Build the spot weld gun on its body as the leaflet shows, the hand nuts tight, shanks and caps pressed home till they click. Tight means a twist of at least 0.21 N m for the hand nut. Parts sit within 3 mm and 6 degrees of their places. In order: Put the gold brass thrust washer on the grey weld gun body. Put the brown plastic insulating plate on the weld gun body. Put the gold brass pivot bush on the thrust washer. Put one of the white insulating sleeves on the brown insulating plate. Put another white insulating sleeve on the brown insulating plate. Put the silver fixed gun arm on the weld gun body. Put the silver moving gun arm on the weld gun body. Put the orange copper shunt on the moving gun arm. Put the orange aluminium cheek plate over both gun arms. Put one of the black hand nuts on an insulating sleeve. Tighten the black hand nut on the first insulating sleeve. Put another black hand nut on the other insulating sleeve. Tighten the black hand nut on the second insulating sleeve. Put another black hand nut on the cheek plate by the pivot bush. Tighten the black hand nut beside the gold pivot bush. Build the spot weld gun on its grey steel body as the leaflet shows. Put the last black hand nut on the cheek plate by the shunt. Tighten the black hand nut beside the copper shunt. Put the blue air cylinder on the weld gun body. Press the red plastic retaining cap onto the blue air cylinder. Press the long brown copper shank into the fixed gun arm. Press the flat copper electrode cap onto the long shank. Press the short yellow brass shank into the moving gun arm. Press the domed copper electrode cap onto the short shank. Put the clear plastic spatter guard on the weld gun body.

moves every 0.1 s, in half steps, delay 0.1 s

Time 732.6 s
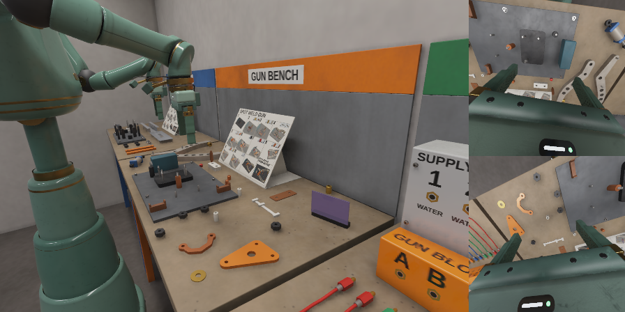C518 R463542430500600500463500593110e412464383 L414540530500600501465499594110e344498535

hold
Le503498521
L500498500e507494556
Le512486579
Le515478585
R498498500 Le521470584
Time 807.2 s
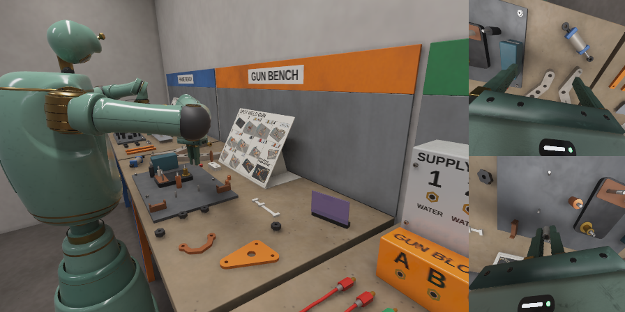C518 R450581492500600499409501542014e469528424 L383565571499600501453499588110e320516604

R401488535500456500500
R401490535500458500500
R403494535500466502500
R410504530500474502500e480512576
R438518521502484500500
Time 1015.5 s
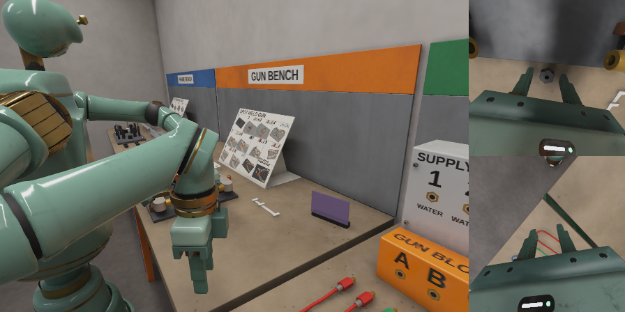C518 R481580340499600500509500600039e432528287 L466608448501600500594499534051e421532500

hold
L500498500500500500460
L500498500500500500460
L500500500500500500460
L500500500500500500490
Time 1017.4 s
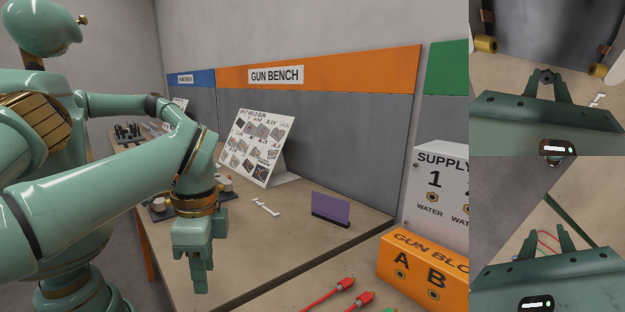C518 R481580340499600500509500600039e432528287 L462596454502600500581498559027e417521510

L471474542500424502500
L473478542500424502500
L473480542500424502500
L471480544500424502500
L471478542500424502500
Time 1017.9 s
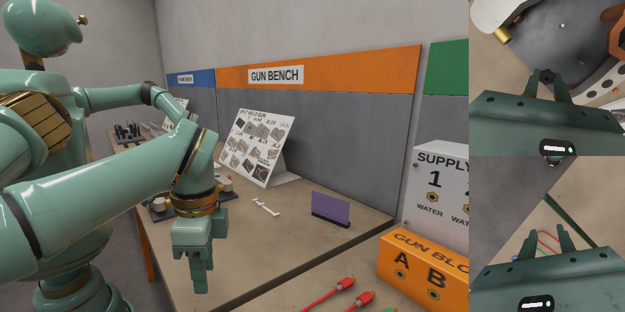C518 R481580340499600500509500600039e432528287 L454590466501600501522499597027e409510519

L473478542500424502500
L473480542502426500500
L471480542502426500500
L469480542500424502500
L469482544500424502500
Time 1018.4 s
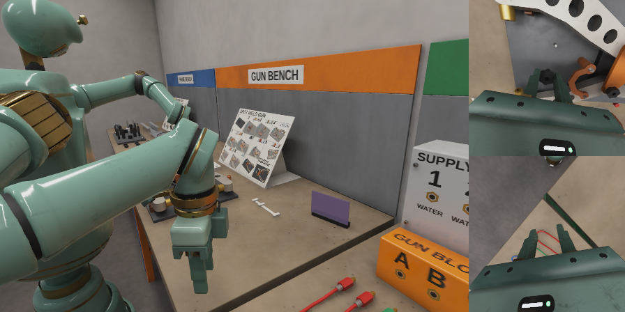C518 R481580340499600500509500600039e432528287 L446585477500600501454499589027e400501526

L471484544500424500500
L471486544500426500500
L468488548500426500500
L468492550500430502500
L473506542500452502500
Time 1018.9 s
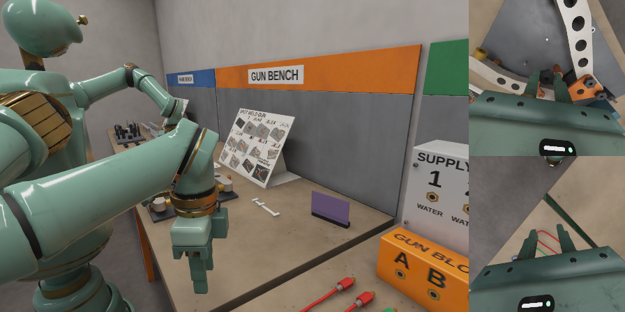C518 R481580340499600500509500600039e432528287 L438581489499600500407499538027e388494532

L481522531502476500500
L489532517502492500500
L495532503
L498520500500500500500
hold
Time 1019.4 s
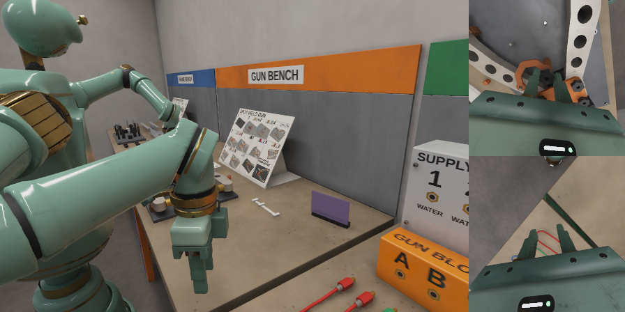C518 R481580340499600500509500600039e432528287 L434588494498600500402498521027e386497534

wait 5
L500500500
hold
L500500502
L500502502
hold
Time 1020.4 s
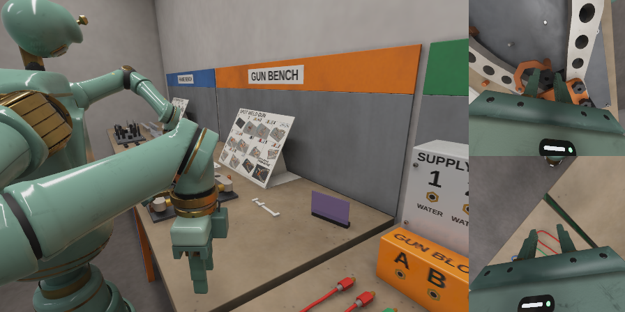C518 R481580340499600500509500600039e432528287 L435588494499600500402499521027e386498534

L500504500
L500508500
L500510500
L500510502
L500508502
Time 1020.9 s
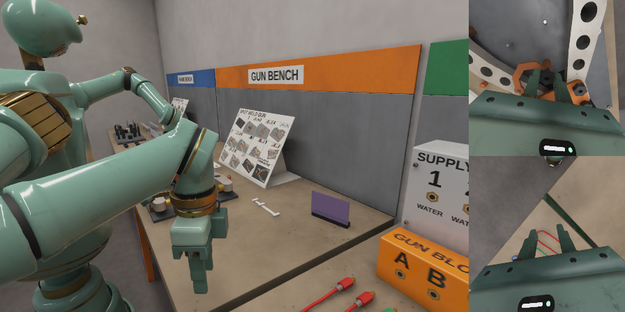C518 R481580340499600500509500600039e432528287 L434590494498600500402498521027e386499534

L500500500
hold
hold
hold
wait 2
L500498502500550500500
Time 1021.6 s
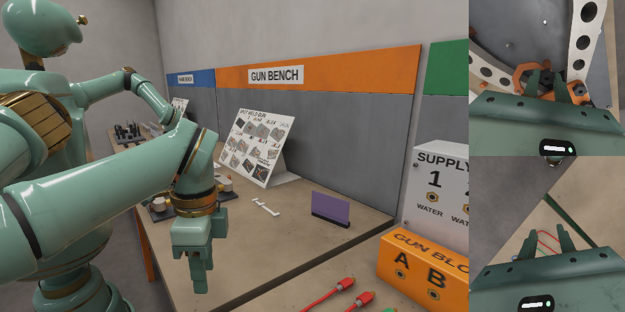C518 R481580340499600500509500600039e432528287 L434590494499600500402499521027e386499534

L502498502500600500500
L502498502500618498500
L502498502500620498500
L500498502500620500500
L500498502500622500500
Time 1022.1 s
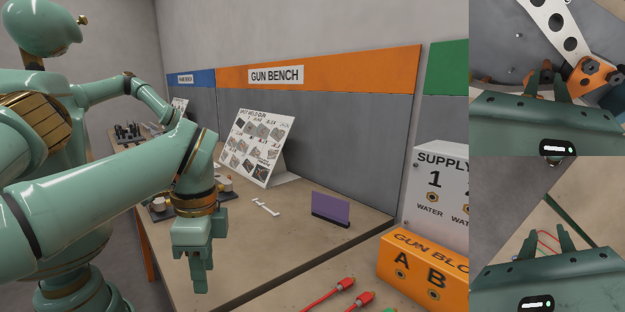C518 R481580340499600500509500600039e432528287 L435590495499600501447499585027e385504537

L500498502500622500500
L500498502500620500500
L500498502500620498500
L500498502500622498500
L500498502500622500500
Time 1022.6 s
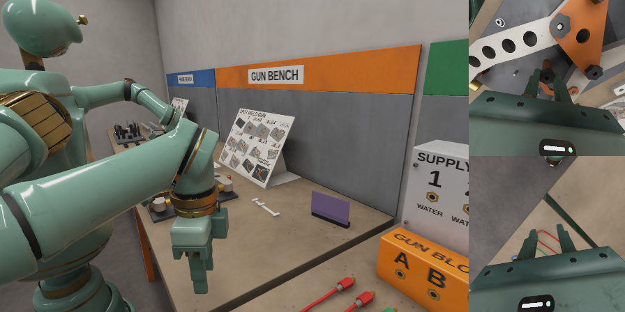C518 R481580340499600500509500600039e432528287 L435590495501600501563499577026e382512539

L500498502500620500500
L500498502500620500500e495514503
L500498502500620500500
L500498502500620500500
L500498502500622500500
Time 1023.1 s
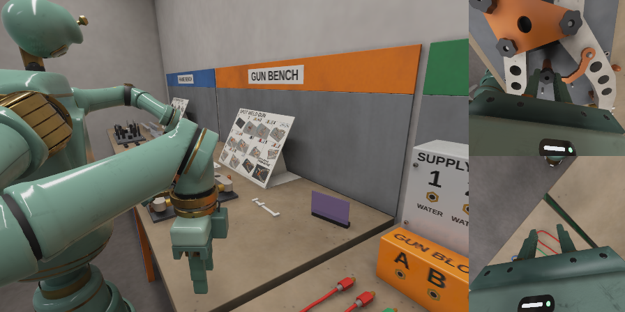C518 R481580340499600500509500600039e432529287 L435590495501600499597499477026e381517539

L500498502500622498500
L500498502500620500500
L502498502500620500500
L502498502500620498500
L502498502500622498500e496512499
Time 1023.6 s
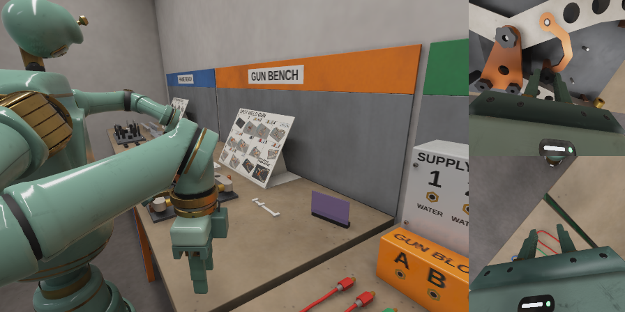C518 R481580340499600500509500600039e432529287 L435590494500600499521499402026e380523540

L502498502500622500500
L502498502500620500500
L502498502500604500514
L502498502500522500513
L498500500500432500500
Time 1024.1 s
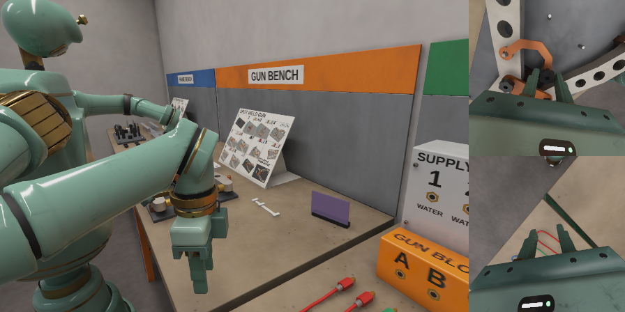C518 R481580340499600500509500600039e432528287 L435590495499600500429499429040e379525540

L498498498500386500500
L498498498500378500500
L500500498500380500500
L500500500500380498500
L500498500500380498500
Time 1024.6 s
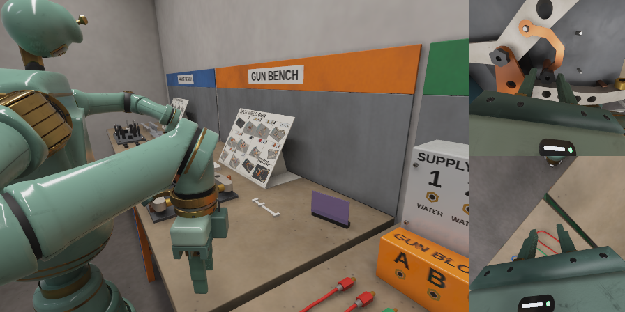C518 R481580340499600500509500600039e432528287 L435590495500600499524499403039e380521540

L498498500500378500500
L500498500500378500500
L500500500500380500500e509472497
L500500500500380500500
L500498500500380500500
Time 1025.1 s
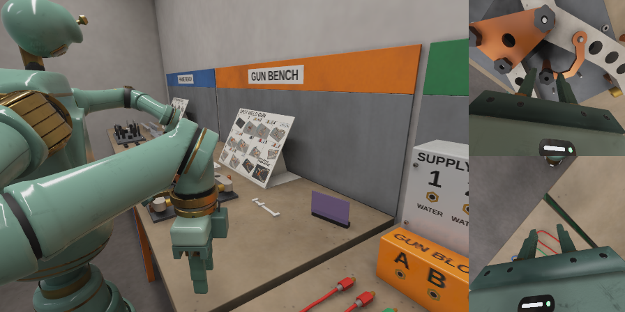C518 R481580340499600500509500600039e432529287 L435590495502600500598498480039e381515539

L500498498500380500500
L500500498500380500500
L500500500498378500500
L500498500498378500500
L498498500500380500500
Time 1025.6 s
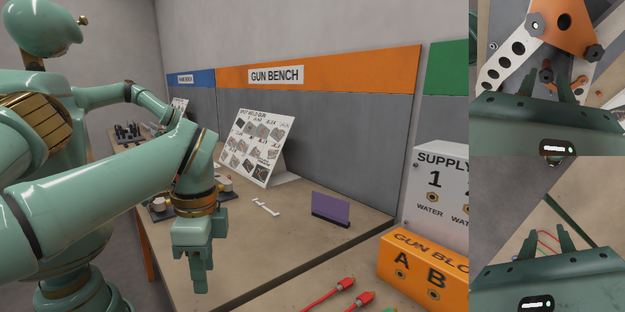C518 R481580340499600500509500600039e432529287 L435590495501600501568498573039e383511538

L498500500500380500500
L498500500500380500500
L498500502500380500500
L498498502500380500500
L500500500500380500500
